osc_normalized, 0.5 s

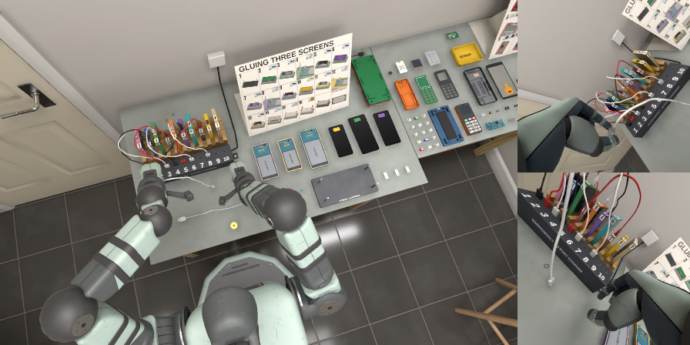R 485 -81 97, 0 7 -100, 100 1 0, 11, tips 12 22 104, 13 55 105, 5 37 62, -8 34 56. L 482 137 299, 0 14 -99, -100 0 0, 6, tips 12 -25 105, 13 -49 105, 5 -38 53, -9 -37 47. Base. Camera 183 -53 1253, 25 -9 -96, -28 -96 2

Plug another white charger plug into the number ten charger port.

[0.049, 0.070, -0.116, -0.008, -0.020, 0.116, 0.72, 0.000, 0.000, 0.000, 0.000, 0.000, 0.000, 0.000, 0.000, 0.000, 0.000, 0.000, 0.000, 0.000, 0.000, 0.000, 0.000, 0.000, 0.000, 1.00, 0.000, 0.000, 0.000, 0.000, 0.000, 0.000, 0.000, 0.000, 0.000, 0.000, 0.000, 0.000, 0.000, 0.000, 0.000]
